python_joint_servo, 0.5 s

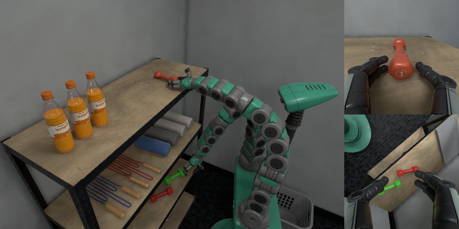R joints -30 2 -1 34 11 5 -20, 455 21 906, 29 18 -94, 71 62 34, 55, tips 0 -37 145, 12 36 146, -12 36 146. L joints -17 -1 -5 18 29 11 72, 597 -97 1521, 84 -50 -20, -51 -86 0, 59, tips 0 39 146, 12 -36 147, -12 -38 147. Camera 324 1015 2061, 21 -80 -56, -97 -25 0
right.servo_j([-0.518, 0.043, -0.026, 0.598, 0.199, 0.092, -0.353])
right.gripper.move(0.055)
right.move_thumb(0.000, -0.037, 0.145)
right.move_index(0.012, 0.036, 0.146)
right.move_middle(-0.012, 0.036, 0.146)
left.servo_j([-0.303, -0.018, -0.087, 0.319, 0.513, 0.192, 1.254])
left.gripper.move(0.059)
left.move_thumb(0.000, 0.039, 0.146)
left.move_index(0.012, -0.036, 0.147)
left.move_middle(-0.012, -0.038, 0.147)

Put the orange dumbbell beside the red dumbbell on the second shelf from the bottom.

right.gripper.move(0.056)
left.servo_j([-0.260, -0.004, -0.107, 0.295, 0.514, 0.219, 1.303])
left.gripper.move(0.063)
left.move_thumb(0.000, 0.039, 0.145)
left.move_index(0.012, -0.038, 0.147)
left.move_middle(-0.012, -0.039, 0.147)
